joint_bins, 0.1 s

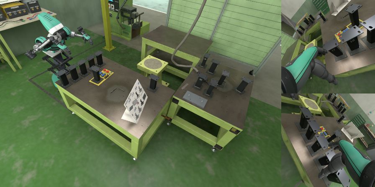R joints 114 67 -63 118 89 -87 31, 502 -210 333, 0 0 -100, 94 34 0, 96, tips 15 -12 123, 21 106 124, 4 106 125, -13 107 122, -28 104 102. L joints 81 37 -30 117 50 -115 44, 540 172 296, 0 0 -100, -100 0 0, 96, tips 15 12 123, 21 -106 124, 4 -106 125, -13 -107 122, -28 -104 102. Torso joints 125. Base. Camera 2053 -1374 1414, -26 64 -72, 90 42 6

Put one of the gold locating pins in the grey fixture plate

128 128 128 128 128 128 128 255 128 128 128 128 128 128 128 128 128 128 128 128 128 128 128 128 128 128 128 128 128 128 255 128 128 128 128 128 128 128 128 128 128 128 128 128 128 128 128 129 128 128
